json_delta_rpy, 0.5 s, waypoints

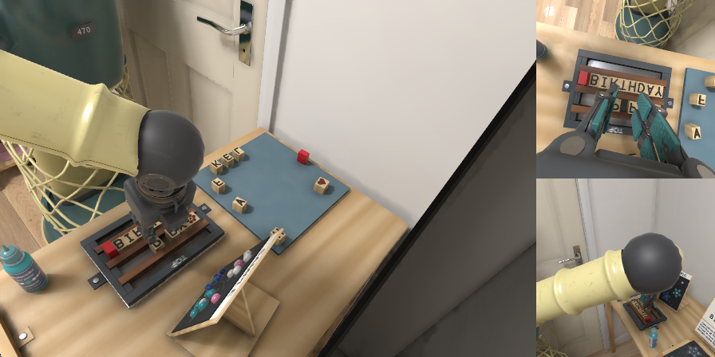R 689 -201 75, -33 7 -94, 20 98 0, 32. Camera 1003 -379 536, -37 60 -71, 79 61 10

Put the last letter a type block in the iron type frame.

{"arm": {"position": {"x": 33.5, "y": 115.2, "z": 0.8}, "rotation": {"roll": 0.0, "pitch": 0.0, "yaw": -49.3}}}
